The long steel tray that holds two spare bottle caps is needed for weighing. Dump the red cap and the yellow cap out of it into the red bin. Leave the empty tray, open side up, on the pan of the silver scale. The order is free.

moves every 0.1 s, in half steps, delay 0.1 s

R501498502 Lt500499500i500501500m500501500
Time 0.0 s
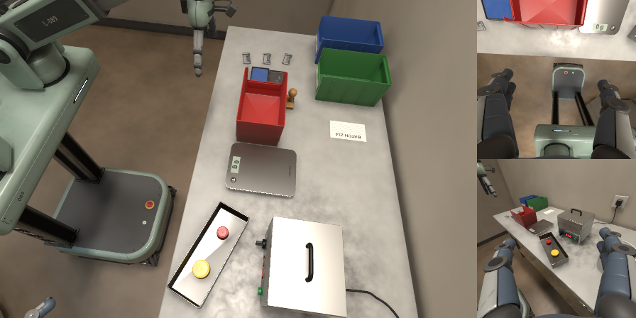C561 R441618236578524558560501420126t500425646i512574647m488574647e385606224 L482620398500600500486500401126t500575645i512426647m488426647e459569400

L501502490499506498500t500495500i500505500m500505500
L502506473496512498500i500505500m500505500
L504512453495522496500t500497500i500501500m500501500
R500498500 L504518432491532494500t500491503i500507502m500507502
L504522418490538492500t500499500i500501500m500501500
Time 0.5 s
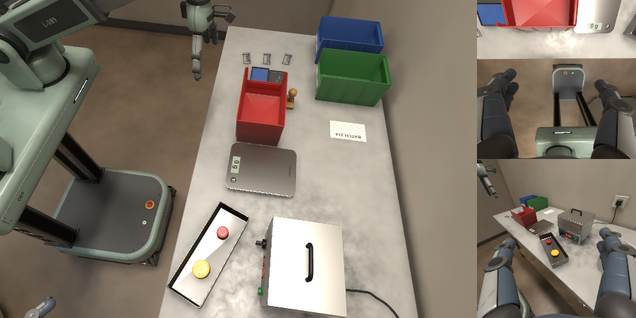C561 R441618236578524558559501420126t500425646i512574647m488574647e385606224 L482622392502600498476498403121t500569646i512431647m488431647e458571396

L505526408489542490500t500491502i500508502m500508502
L505528404488544491500t500483502i500514502m500514502
L506530401488546491500t500498500i500502500m500502500
L506532401488546491500t500509498i500494498m500494498
L507532400488546491500t500513497
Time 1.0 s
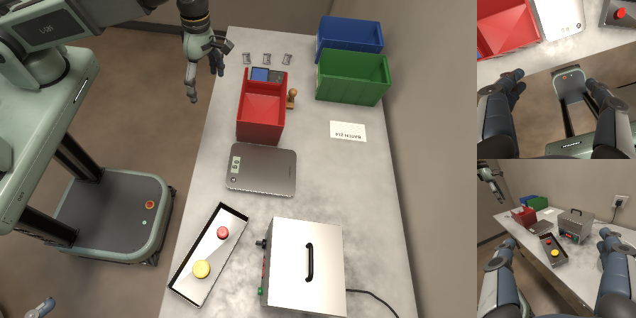C561 R441618236578524558559501420126t500425646i512574647m488574647e385606224 L483628372506599489447494415106t500562648i512438648m488438648e457576384

L507534400488546491500
L507536400488546491500
L506536401488546491500
L506538401488546491500
L506538401487546489500
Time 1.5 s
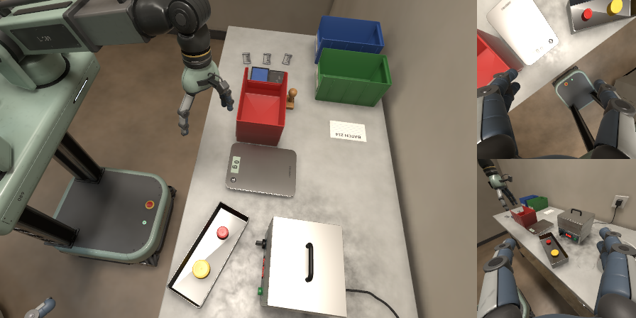C561 R441618236578524558559501420126t500425646i512574647m488574647e385606224 L485635351507597479422492438119t500569646i512433647m488433647e458583372

L507540403487546489500
L508540404487546489500
L507542407488546491500
L508542409488546491500
L506544410488546491500
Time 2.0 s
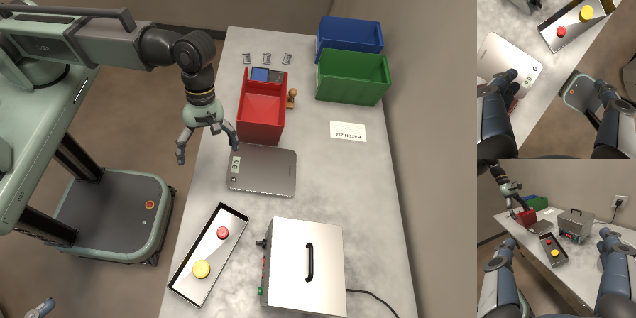C561 R441618236578524558559501420126t500425646i512574647m488574647e385606224 L486644331504595469406494467119t500569646i512433647m488433647e461591360

L506544413488546491500
L506544413488546491500
L508546416487544489500
L506546417487544489500
L506546421488544488500
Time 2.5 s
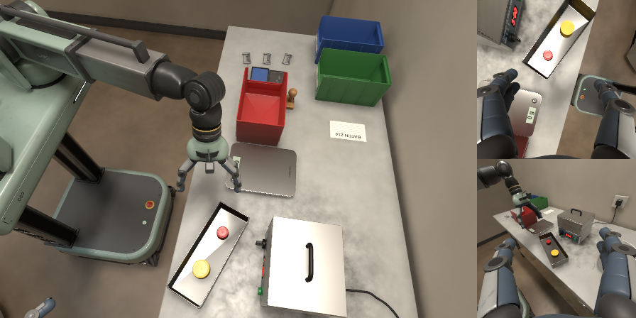C561 R441618236578524558559501420126t500425646i512574647m488574647e385606224 L488653312499592460400499499119t500569646i512433647m488433647e466601349

L506546424489546490500
L505546427488546491500
L507546430488546491500
L506544436488544491500
L505542443490542492500
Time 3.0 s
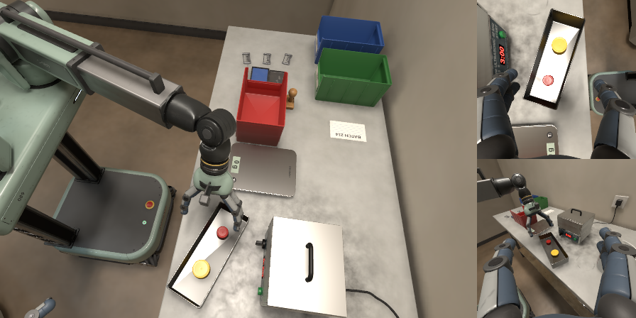C561 R441618236578524558559501420126t500425646i512574647m488574647e385606224 L489663297491589455405506531119t500569646i512433647m488433647e473610338

L504536453491536494500
L504530465491528494500
L503520477492520495500
L500510488
hold
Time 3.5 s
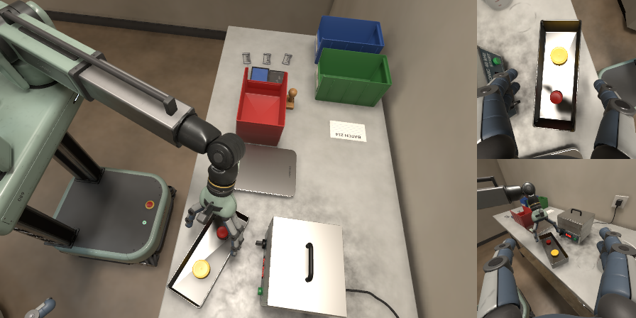C561 R441618236578524558559501420126t500425646i512574647m488574647e385606224 L489669290486587453413512548119t500569646i512433647m488433647e477616332

L500500500
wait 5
L500496504
hold
hold
hold
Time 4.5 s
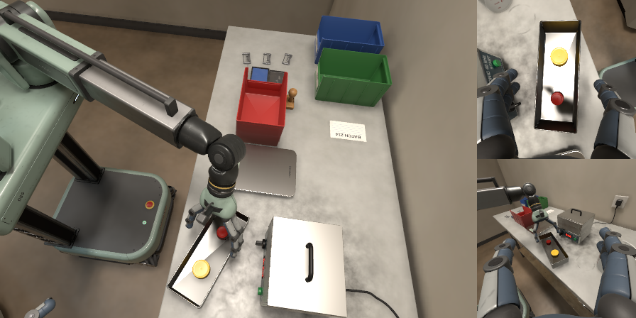C561 R441618236578524558559501420126t500425646i512574647m488574647e385606224 L489669290486587452414512549119t500569646i512433647m488433647e477616333

L500502500
L500518493
L501540486
L499562482503500501500
L497578483
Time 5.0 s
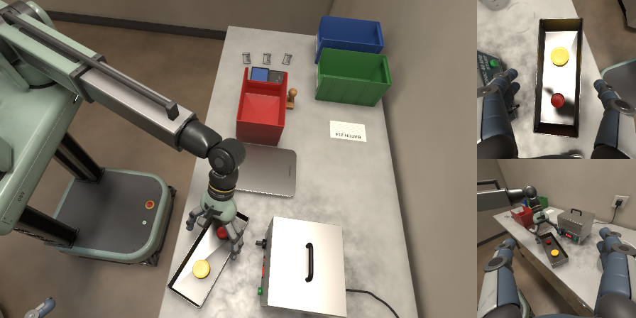C561 R441618236578524558559501420126t500425646i512574647m488574647e385606224 L489674288485587453413512549119t500569646i512433647m488433647e477621331

L497576488
L499568494500500500500
L498550497
L499536498
hold
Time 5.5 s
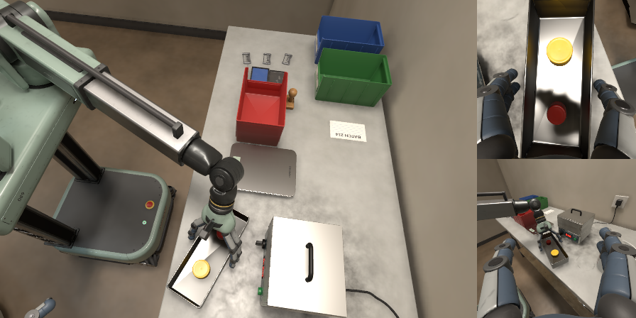C561 R441618236578524558559501420126t500425646i512574647m488574647e385606224 L489687286485587453414512549119t500569646i512433647m488433647e477631329

hold
hold
hold
Lt500493500i500505500m500505500
Lt500487500i500512500m500512500
hold
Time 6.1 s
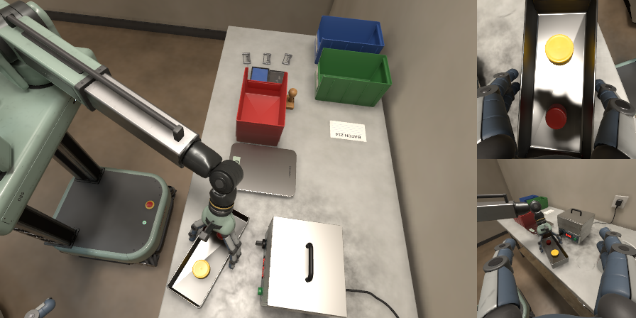C561 R441618236578524558559501420126t500425646i512574647m488574647e385606224 L489689286485587453413512549108t500563646i512438647m488438647e477633328

Lt500492500i500511500m500511500
Lt500507500i500505500m500511500
Lt500501501m500503500
L499498503t500484502i500512501m500511501
Lt500466500i500521500m500516500
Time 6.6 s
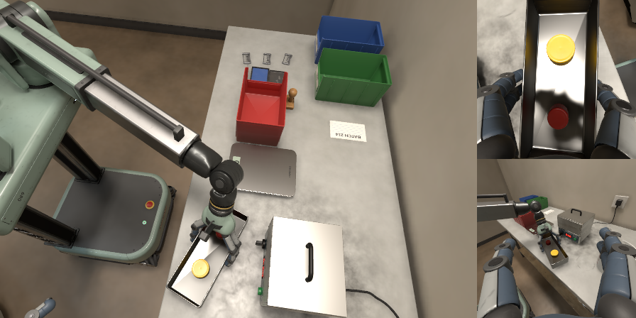C561 R441618236578524558559501420126t500425646i512574647m488574647e385606224 L489689286485587453413512549097t500561646i512446647m488448647e477633328

Lt500463499i500525500m500521500
Lt500463497i500530497m500527498
Lt500462496i500531497
Lm500528498
L501496502
L499484503
L499468505
L497442511
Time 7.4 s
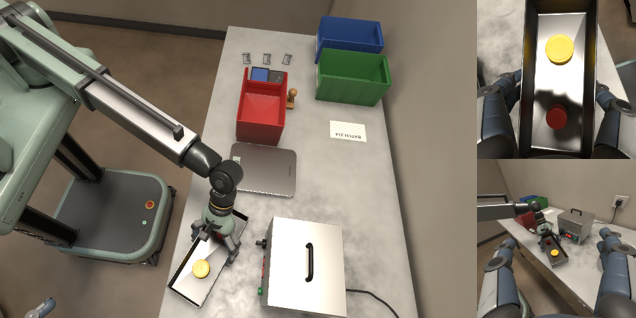C561 R441618235578524558559501420126t500425646i512574647m488574647e385606224 L489688286485587453413512549094t500558646i512446647m488447647e477631329

L498422520
L501408532
L503410540
L504434533
hold
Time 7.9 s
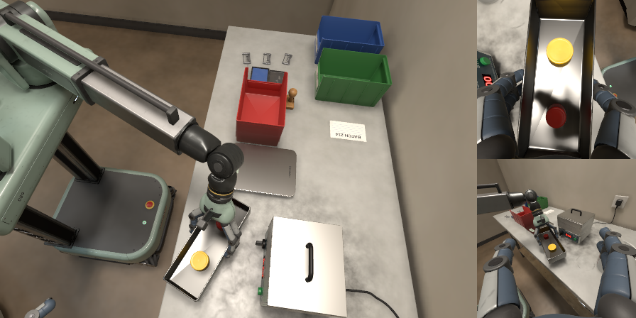C561 R441618236578524558560501420126t500425646i512574647m488574647e385606224 L489673291486587453413512549094t500558646i512447647m488447647e476618334

L500484507
hold
hold
hold
L505480520
L510462540
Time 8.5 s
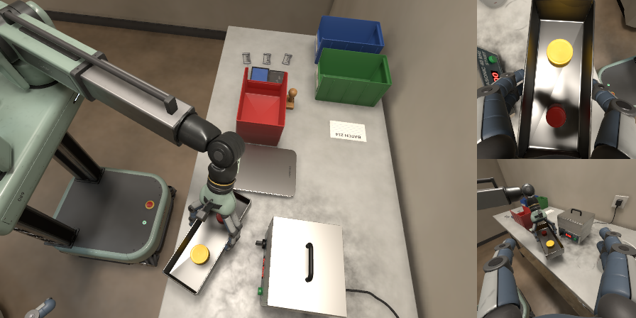C561 R441618236578524558559501420126t500425646i512574647m488574647e385606224 L489670292485587453413512549094t500558646i512447647m488447647e476616335

L519442566498498501500
L523428584
L529422599499496503500
L531420610499496503500
L535422617499494503500
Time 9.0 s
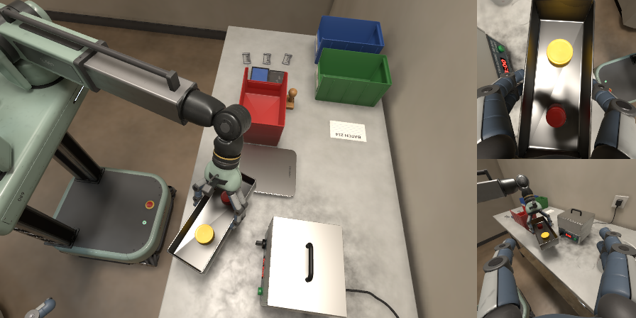C561 R441618236578524558560501420126t500425646i512574647m488574647e385606224 L493658307486587452413511547094t500558646i512447647m488447647e480605349

L537424620501494502500
L538430622507494500500
L539432623512492497500
L539436623519492493500
L539440623524492490500
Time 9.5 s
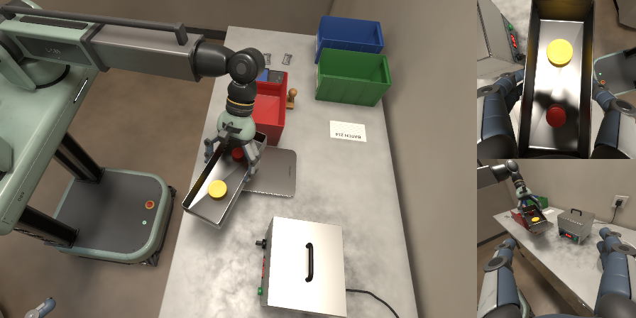C561 R441618236578524558560501420126t500425646i512574647m488574647e385606224 L501644331488589455411510544094t500558646i512447647m488447647e485592368

L539444623532492488500
L540446625536492485500
L543450626540492485500
L544454627542492484500
L546458626544490483500
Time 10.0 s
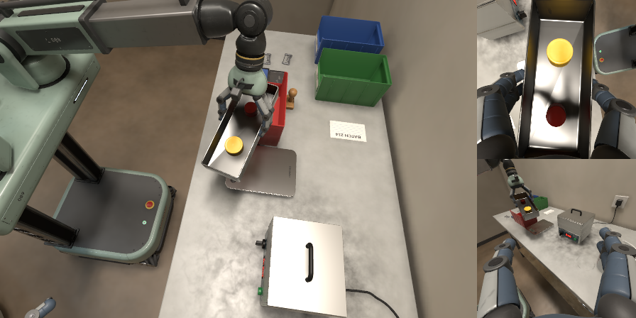C561 R441618236578524558560501420126t500425646i512574647m488574647e385606224 L509633357498597476409508541094t500558646i512447647m488447647e487580378

L546462626545490482500
L546468622546490484500
L544474619548490483500
L540480605549490484500
L536486590549490484500
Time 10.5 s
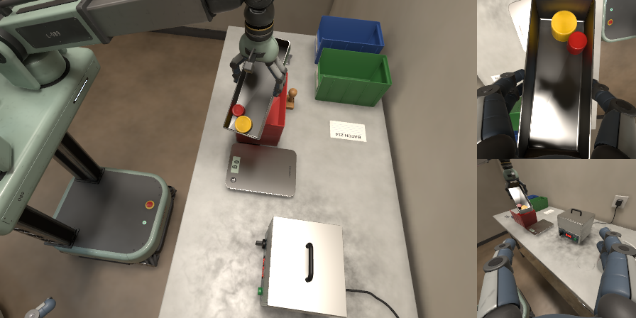C561 R441618236578524558559501420126t500425646i512574647m488574647e385606224 L519627383510599507407507536094t500558646i512447647m488447647e489574383

L530490573549492484500
L525494560547492485500
L520496544547492485500
L515498533549492484500
L509500518550492486500
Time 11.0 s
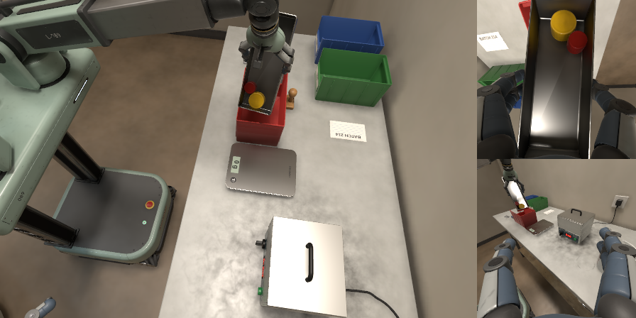C561 R441618236578524558559501420126t500425646i512574647m488574647e385606224 L524626398518590540405505532094t500558646i512447647m488447647e490578378

L504500507550492486500
L502500499548492487500
L501502497548494487500
L500502496548496487500
L500504496549496489500
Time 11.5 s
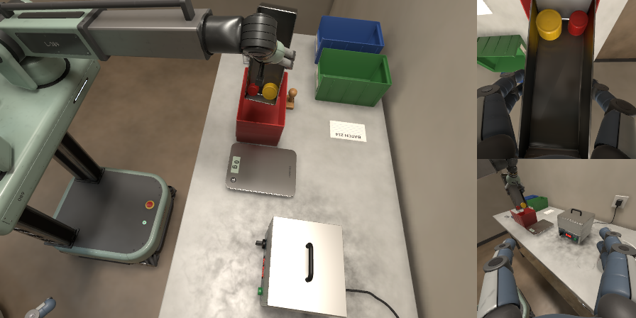C561 R441618236578524558559501420126t500425646i512574647m488574647e385606224 L525626400522569569404503528094t500558646i512447647m488447647e488590364

L500506496549498489500
L499510498549498489500
L499514498549500489500
L499514498549500489500
L499516498549500489500
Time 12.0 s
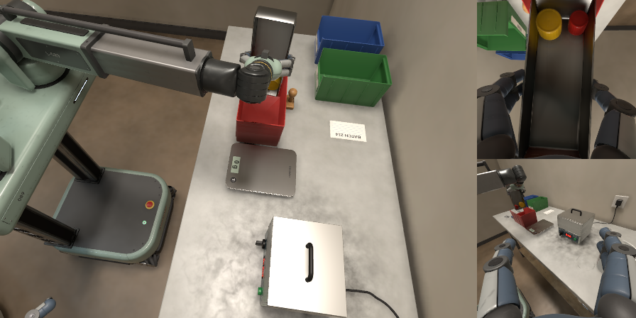C561 R441618236578524558559501420126t500425646i512574647m488574647e385606224 L525627400525540588404501527094t500558646i512447647m488447647e486607355

L499516498548500490500
L499514498545500489500
L499512498541500491500
L500510500535500493500
L500506500529500494500
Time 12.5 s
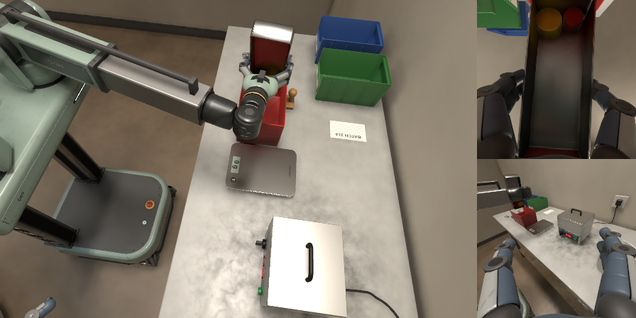C561 R441618236578524558559501420126t500425646i512574647m488574647e385606224 L525630399527508596404499527094t500558646i512447647m488447647e486625351

L499502503520500495500
hold
hold
hold
hold
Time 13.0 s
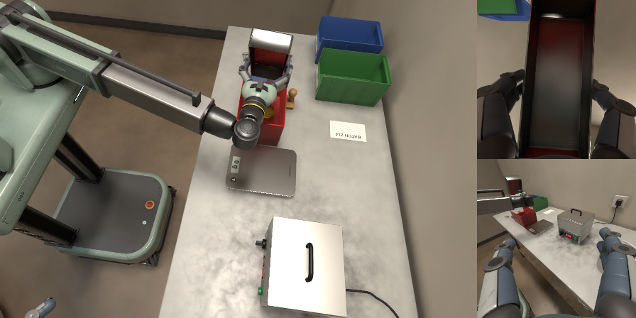C561 R441618236578524558559501420126t500425646i512574647m488574647e385606224 L525630399527497596404498527094t500558646i512447647m488447647e486630351

hold
L496490498492498495500
L492482495485496490500
L488472491475494482500
L486468488469492479500
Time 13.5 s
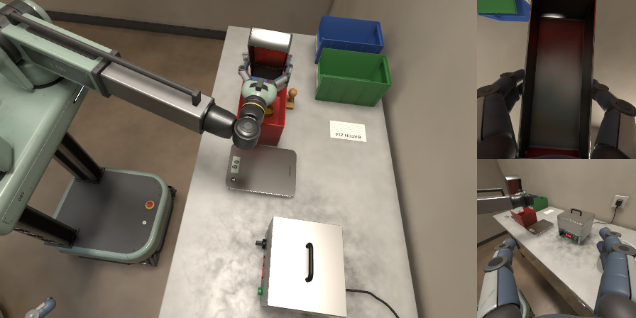C561 R441618236578524558559501420126t500425646i512574647m488574647e385606224 L524629399526501597403502526094t500558646i512447647m488447647e486625350

L485468483464490475500
L486468480461488474500
L488472477458488474500
L489476474457488475500
L490480468457488475500
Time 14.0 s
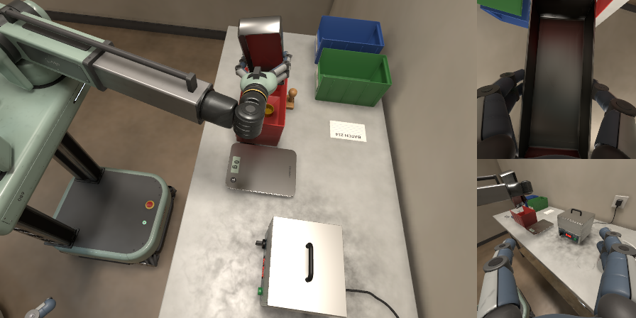C561 R441618236578524558559501420126t500425646i512574647m488574647e385606224 L522624395521522595404525515094t500558646i512447646m488447647e486610347

L490482468458486476500
L493486465458486476500
L494488464458486476500
L495490461456486477500
L497494460456486477500
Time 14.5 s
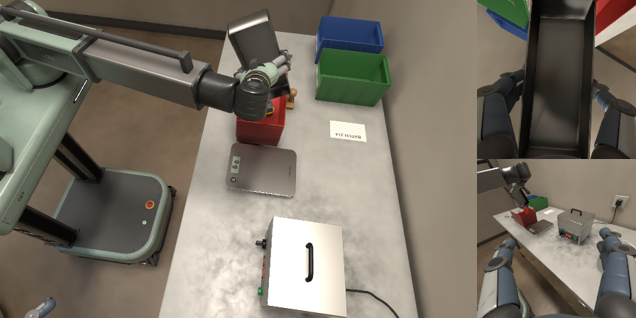C561 R441618236578524558559501420126t500425646i512574647m488574647e385606224 L520622388518547586410543496094t500558646i512447647m488447647e487595346

L499496459456486477500
L500500458457486479500
L500502458457484479500
L503506458455484480500
L505508457454484479500
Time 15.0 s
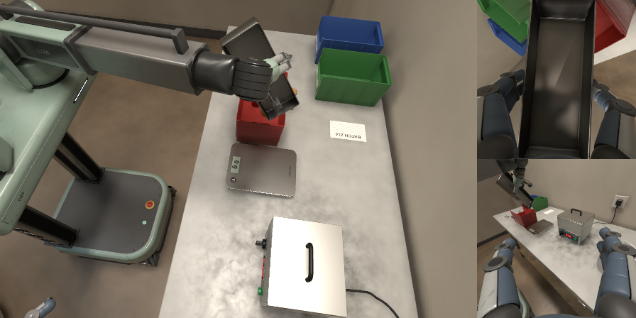C561 R441618236578524558559501420126t500425646i512574647m488574647e385606224 L520623378519568570419552472094t500558646i512447647m488447647e486585346

L505510457457484479500
L505512457457484479500
L506514456457482479500
L507516458455482480500
L508520460455482480500
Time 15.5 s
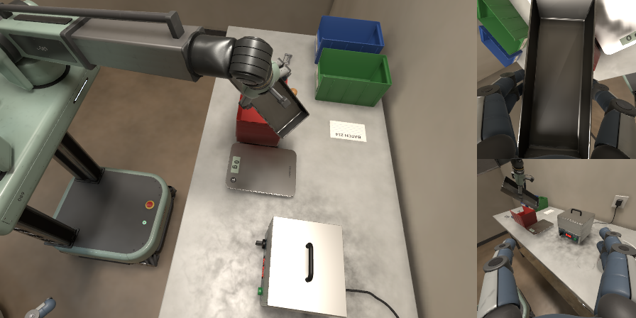C561 R441618236578524558559501420126t500425646i512574647m488574647e385606224 L521626369523584549432550447094t500558646i512447647m488447647e485581350

L509522462455482480500
L508524463457482479500
L509526464457482479500
L510528466457482479500
L509532469457482479500
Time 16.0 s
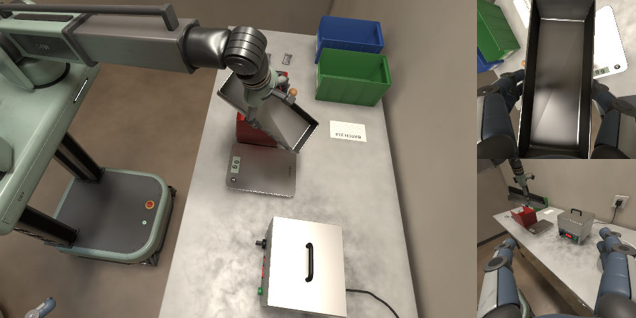C561 R441618236578524558559501420126t500425646i512574647m488574647e385606224 L524632360531591525447539425094t500558646i512447647m488447647e482583355

L510534470457482479500
L511536475457482479500
L510538478456482477500
L510550478456482477500
L511566475457482479500
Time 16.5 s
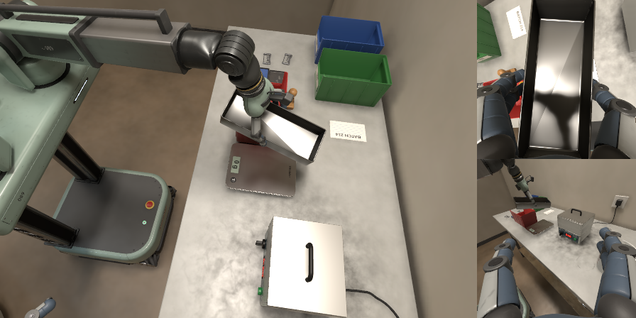C561 R441618236578524558559501420126t500425646i512574647m488574647e385606224 L526640354544590502463521410094t500558646i512447647m488447647e476591362

L515592475467486485500
L514614477479490492500
L511626484491494496500
L508626490
L502614496
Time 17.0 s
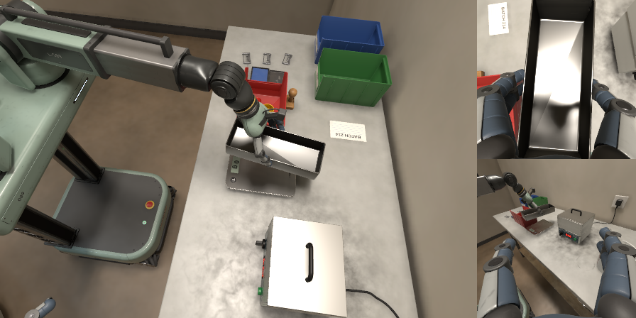C561 R441618236578524558559501420126t500425646i512574647m488574647e385606224 L529661348551585491472507404094t500558646i512447647m488447647e475612363

L500598500
L498578501
L498560501
L498542501
L499528503
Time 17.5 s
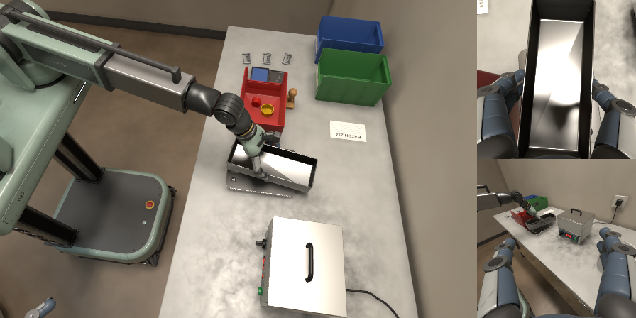C561 R441618236578524558559501420126t500425646i512574647m488574647e385606224 L530679348551585491472507404094t500558646i512447647m488447647e475626363

L499518503
L499510503
hold
hold
L500506500
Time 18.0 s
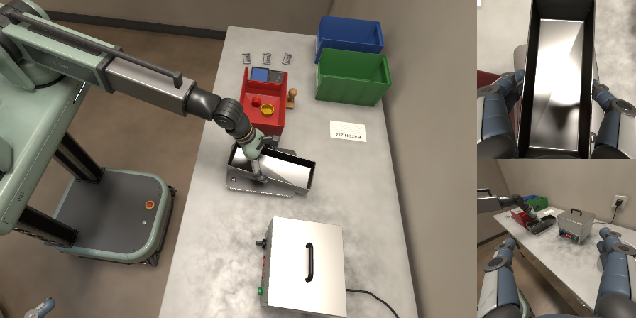C561 R441618236578524558559501420126t500425646i512574647m488574647e385606224 L530682348551585490472506404094t500558646i512447646m488447647e475628363

hold
hold
L500506500t500482500i500516500m500515500
Lt500501500i500501500m500501500
Lt500502500i500498500m500498500
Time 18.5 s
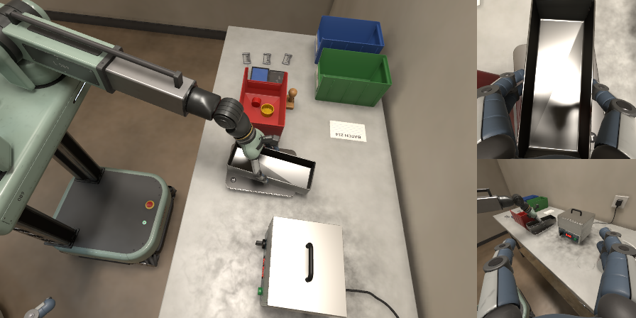C561 R441618236578524558559501420126t500425646i512574647m488574647e385606224 L530682348551585490472505404095t500558645i512446646m488446647e475628363

Lt500504500i500496500m500496500
Lt500509500i500490500m500490500
L500500500500500500500t500509500i500487500m500487500
Lt500505500i500492500m500492500
hold
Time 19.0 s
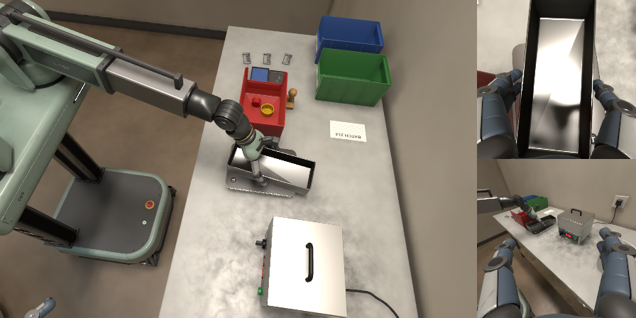C561 R441618236578524558559501420126t500425646i512574647m488574647e385606224 L530683348551585491472506404117t500568645i512434646m488434647e475628363

Lt500499500i500501500m500501500
Lt500499500
L499488503
L499468503
L495442503
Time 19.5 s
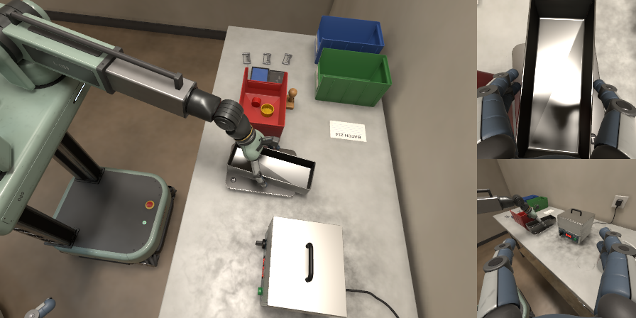C561 R441618236578524558559501420126t500425646i512574647m488574647e385606224 L530682348551585491472506404116t500568645i512434646m488434647e475627363

L490414506
L477394509
L463382513
L446380519
L430384524
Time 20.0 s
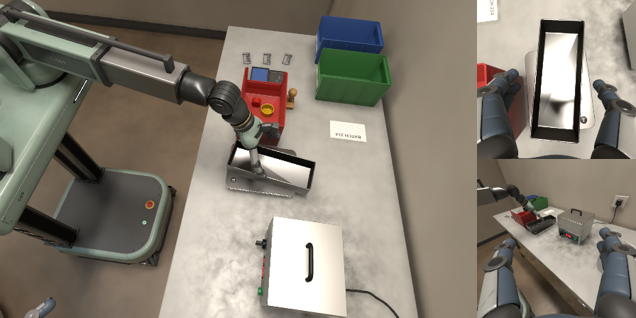C561 R441618236578524558560501420126t500425646i512574647m488574647e385606224 L525664349551585490472506404116t500567645i512434646m488434647e470610365

L425400527
L427420526
L442446521
L465470512
hold
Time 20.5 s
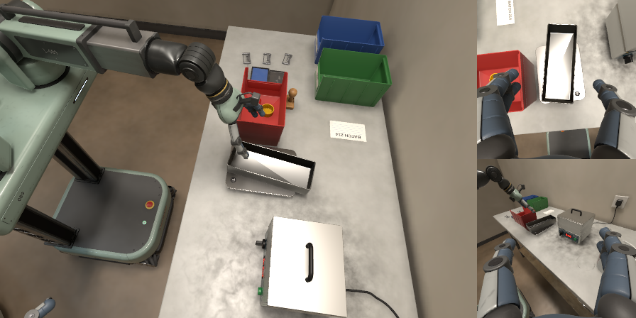C561 R441618236578524558560501420126t500425646i512574647m488574647e385606224 L512646354552585490472506404116t500567645i512434646m488434647e457598369

hold
hold
hold
hold
hold
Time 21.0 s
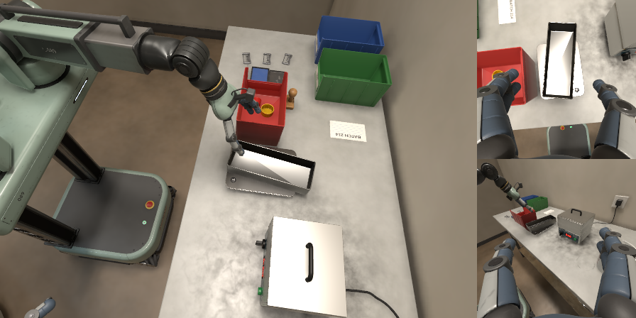C561 R441618236578524558559501420126t500425646i512574647m488574647e385606224 L510645354551585491472506404116t500567645i512434646m488434647e456598369

hold
hold
hold
hold
hold
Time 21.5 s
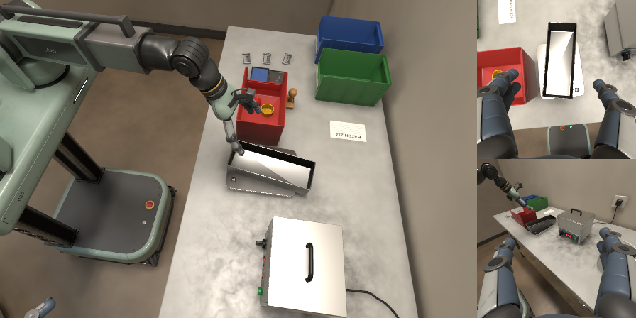C561 R441618236578524558559501420126t500425646i512574647m488574647e385606224 L510645354551585491472506404116t500567645i512434646m488434647e456598369

done
